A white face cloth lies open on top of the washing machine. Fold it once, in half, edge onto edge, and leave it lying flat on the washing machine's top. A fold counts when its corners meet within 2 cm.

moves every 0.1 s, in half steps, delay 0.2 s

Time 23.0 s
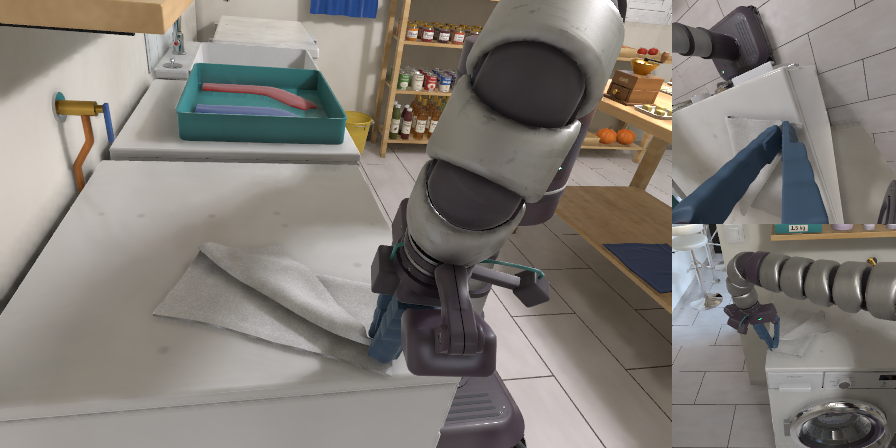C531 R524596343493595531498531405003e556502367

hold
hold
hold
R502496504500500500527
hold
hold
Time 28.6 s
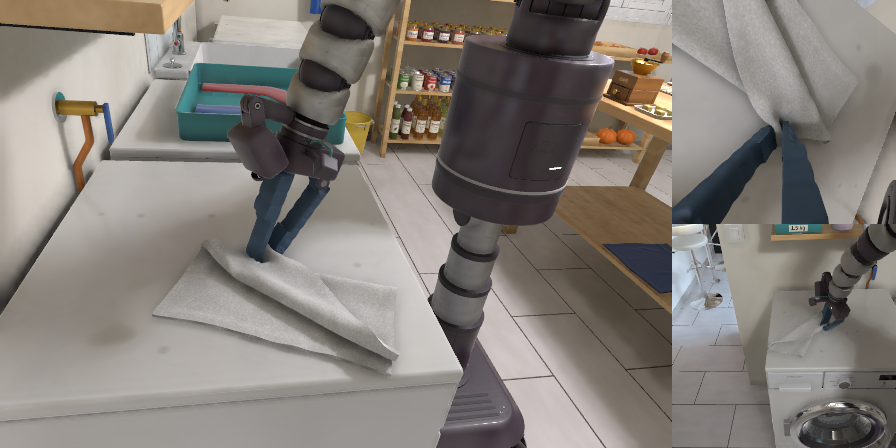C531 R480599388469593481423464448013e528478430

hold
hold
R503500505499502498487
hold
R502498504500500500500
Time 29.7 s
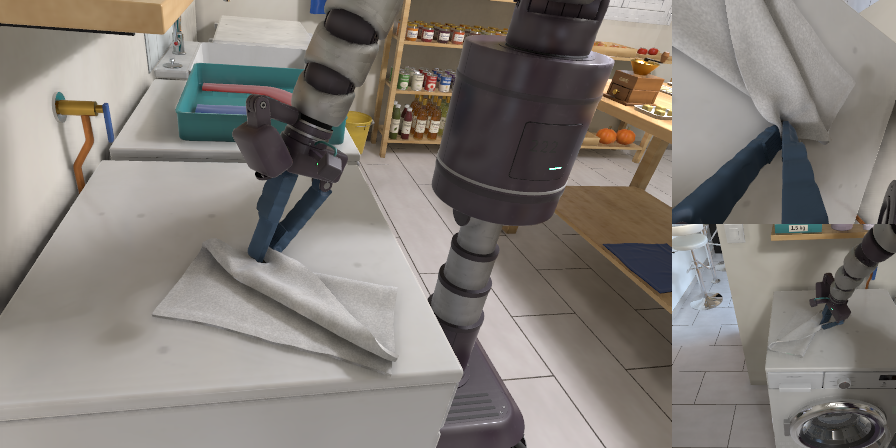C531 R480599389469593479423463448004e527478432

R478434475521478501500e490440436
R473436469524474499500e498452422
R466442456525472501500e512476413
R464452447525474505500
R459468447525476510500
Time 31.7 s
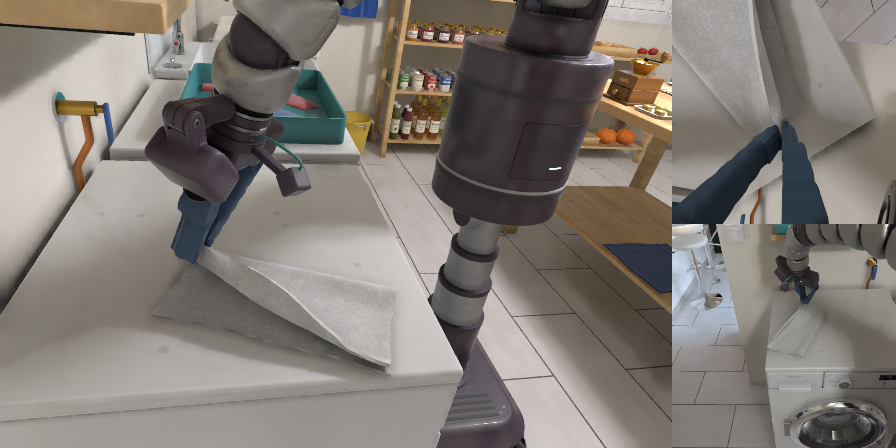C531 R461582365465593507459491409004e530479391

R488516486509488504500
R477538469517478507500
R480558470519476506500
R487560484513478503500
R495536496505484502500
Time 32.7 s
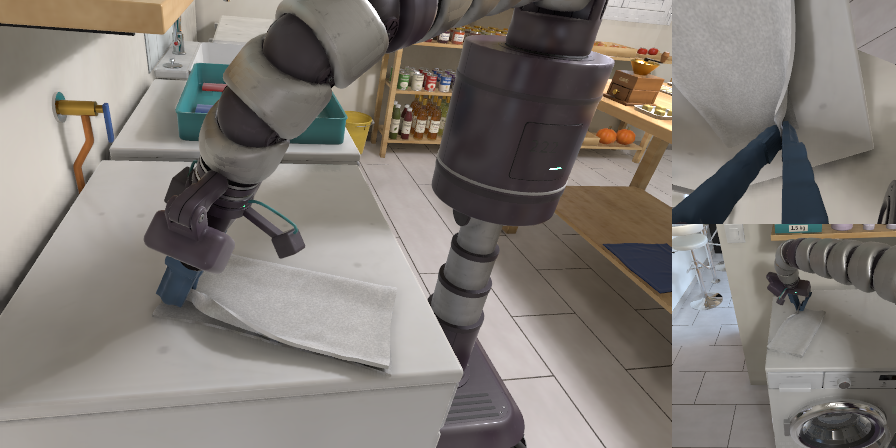C531 R458595359461591512477503403004e530501385

hold
R502496504500500500526
hold
hold
hold
R503492496498498501504
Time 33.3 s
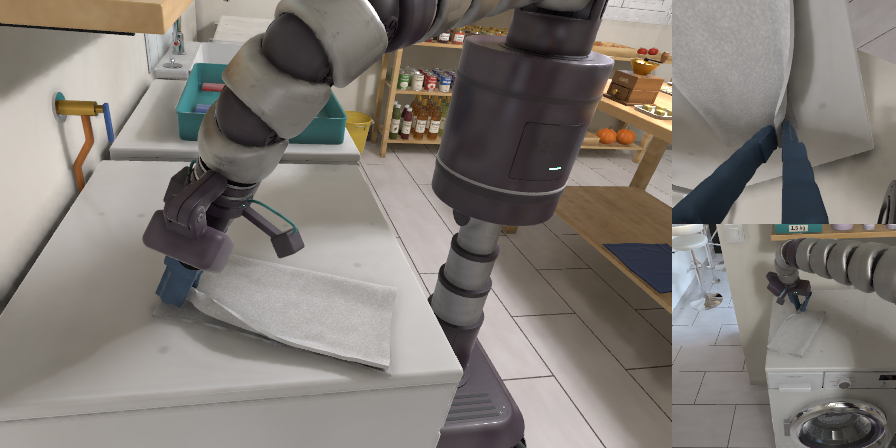C531 R457595359461591512477503403028e530501385

R505478470490496503500
R510458441482492505508
R529444434484492504500
R547444442493496499506
R558442450499502498500
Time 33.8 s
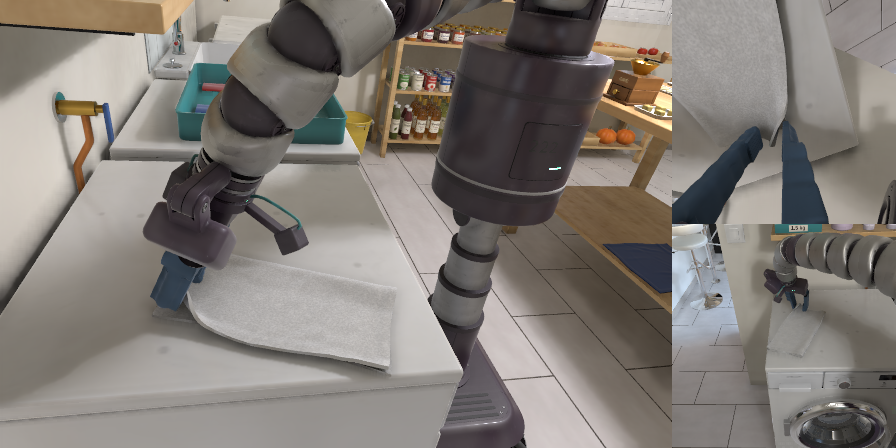C531 R459590350459591503481495402042e533492383

R567446459505504497505
R575446466508504498500
R576448472508504498500
R571450477508504498500
R569454485
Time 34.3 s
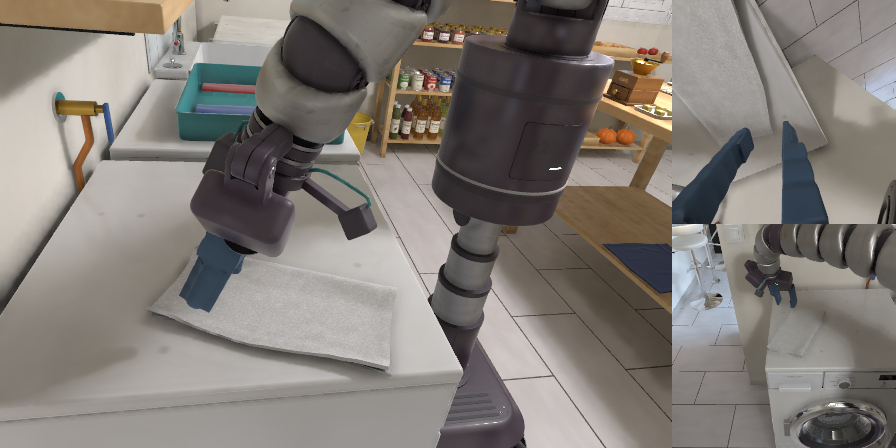C531 R476575338459591505480496402053e546481375

R565458487505502497500
R558464491
R532476493
R512488501
hold
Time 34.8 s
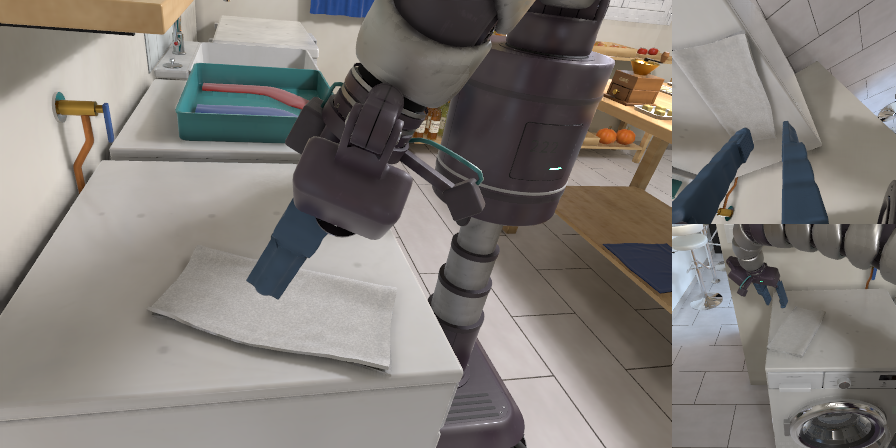C531 R493565333460591508479499402053e556472372

hold
R503496501
hold
hold
hold
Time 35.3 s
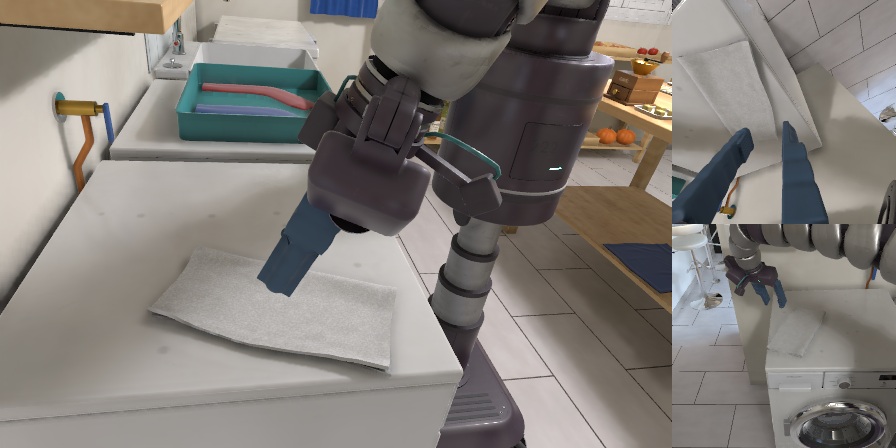C531 R493565333461592509478500402053e556473371

R502496504
hold
hold
hold
hold
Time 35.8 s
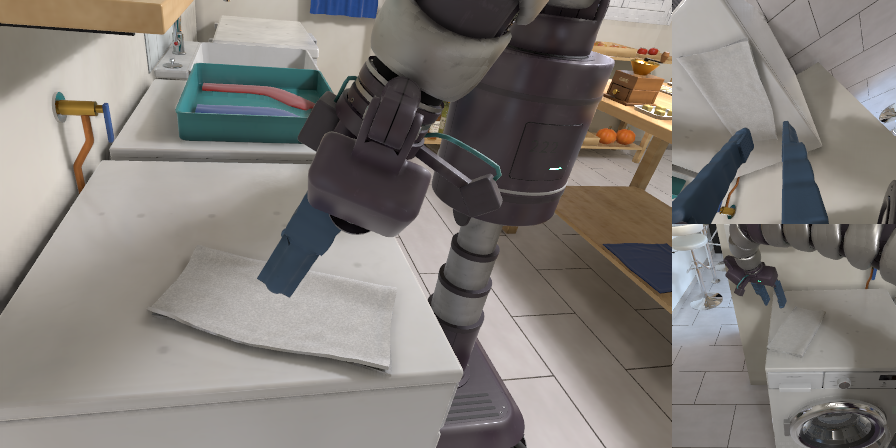C531 R493565333461592509478500402053e556473371

hold
hold
hold
hold
hold
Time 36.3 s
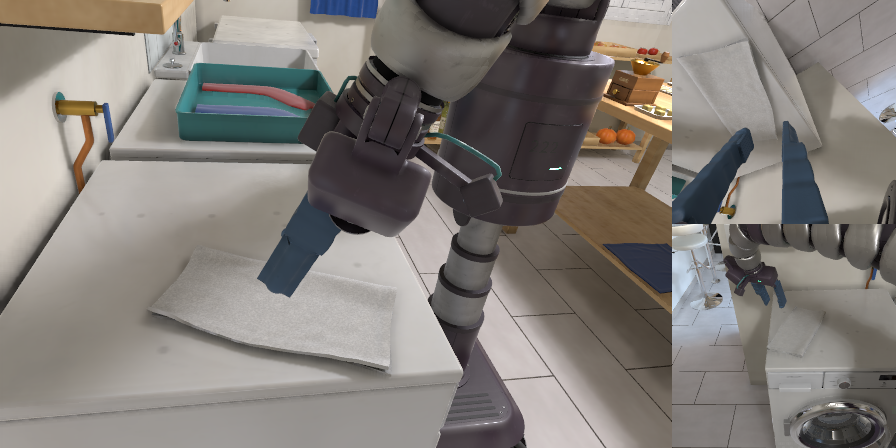C531 R493565333461592509478500402053e556473371

done
